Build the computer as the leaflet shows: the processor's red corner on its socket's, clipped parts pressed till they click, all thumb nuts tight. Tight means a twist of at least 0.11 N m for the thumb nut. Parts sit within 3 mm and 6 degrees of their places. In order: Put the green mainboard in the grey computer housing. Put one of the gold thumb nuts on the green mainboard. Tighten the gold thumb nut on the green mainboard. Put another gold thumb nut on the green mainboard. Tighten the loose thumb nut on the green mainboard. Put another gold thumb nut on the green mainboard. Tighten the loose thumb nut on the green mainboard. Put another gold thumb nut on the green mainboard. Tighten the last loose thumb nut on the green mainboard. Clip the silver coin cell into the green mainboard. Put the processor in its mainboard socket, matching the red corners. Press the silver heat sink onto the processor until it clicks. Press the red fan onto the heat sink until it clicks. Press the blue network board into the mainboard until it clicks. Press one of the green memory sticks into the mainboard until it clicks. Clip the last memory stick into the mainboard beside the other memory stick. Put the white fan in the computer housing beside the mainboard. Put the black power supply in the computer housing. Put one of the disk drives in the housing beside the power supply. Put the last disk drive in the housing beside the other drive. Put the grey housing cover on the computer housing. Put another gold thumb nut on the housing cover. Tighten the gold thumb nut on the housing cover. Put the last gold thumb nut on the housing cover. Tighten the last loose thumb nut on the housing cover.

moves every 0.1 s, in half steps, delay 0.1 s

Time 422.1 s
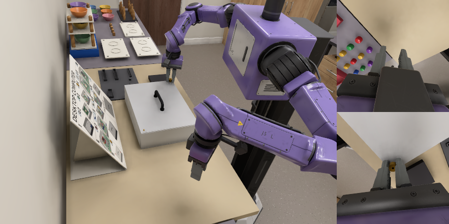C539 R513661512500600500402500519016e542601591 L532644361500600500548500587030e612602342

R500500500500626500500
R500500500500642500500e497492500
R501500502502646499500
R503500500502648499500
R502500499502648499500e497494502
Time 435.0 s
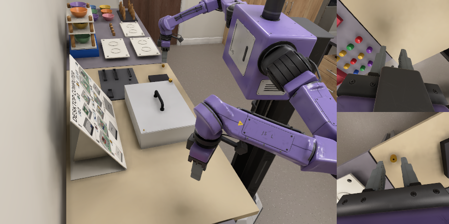C539 R505676590500600500503500400036e579585606 L532644361500600500548500587030e613602342

R500542500500500500500
R500532500
R500520500
hold
hold
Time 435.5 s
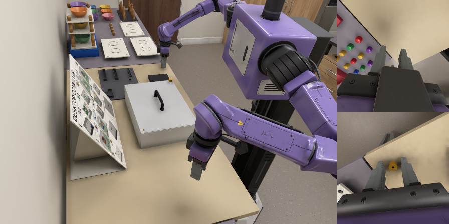C539 R505683590500600500503500400036e576586606 L532644361500600500548500587030e613602342

hold
hold
R502500499500500500464
hold
hold
R500500500
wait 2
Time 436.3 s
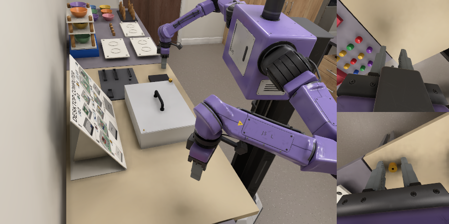C539 R505684590500600500503500400021e576586606 L532644361500600500548500587030e613602342

hold
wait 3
R500478500
R500456500
R500440500
R500440500
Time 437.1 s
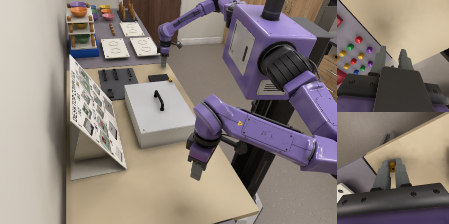C539 R505680590500600500504500400016e578586606 L531644361500600500548500587030e613602342

R500458500
hold
hold
hold
hold
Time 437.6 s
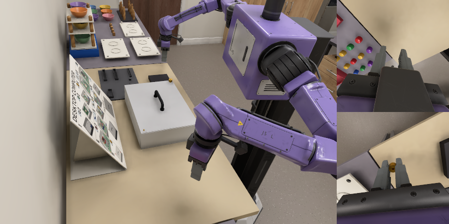C539 R505673590500600500503500400016e580585606 L532644361500600500548500587030e613602342

R499478491500496500500
R495456479500490500500
R487438448500472500500
R481434415500452500500
R473444384500430500500
